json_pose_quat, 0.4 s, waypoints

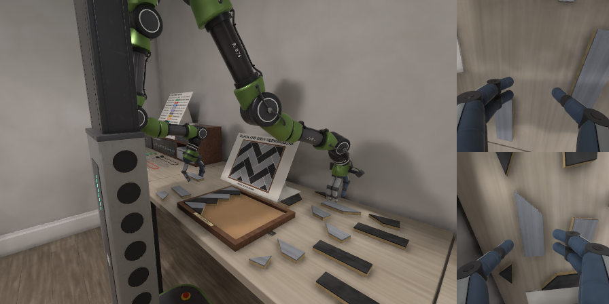R 619 -376 864, -1 0 -100, -100 3 1, 60, tips 0 -39 145, 12 39 146, -12 39 146. L 292 233 861, 14 -1 -99, -99 -3 -14, 59, tips 0 39 146, 12 -38 147, -12 -38 147. Base. Camera -252 -744 1235, 61 77 -21, 78 -62 -1
{"right": {"position": [0.619, -0.376, 0.864], "rotation": [0.001, 0.695, -0.719, -0.004], "gripper": 0.060, "thumb": [0.000, -0.039, 0.145], "index": [0.012, 0.039, 0.146], "middle": [-0.012, 0.039, 0.146]}, "left": {"position": [0.292, 0.233, 0.861], "rotation": [0.046, -0.715, 0.695, -0.056], "gripper": 0.059, "thumb": [0.000, 0.039, 0.146], "index": [0.012, -0.038, 0.147], "middle": [-0.012, -0.038, 0.147]}, "base": [0.000, 0.000, 0.000]}

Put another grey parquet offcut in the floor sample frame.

{"right": {"position": [0.619, -0.375, 0.854], "rotation": [0.006, 0.695, -0.719, -0.004], "thumb": [0.000, -0.038, 0.145], "middle": [-0.012, 0.038, 0.146]}, "left": {"position": [0.354, 0.348, 0.850], "rotation": [0.039, -0.718, 0.695, -0.024], "gripper": 0.060}}
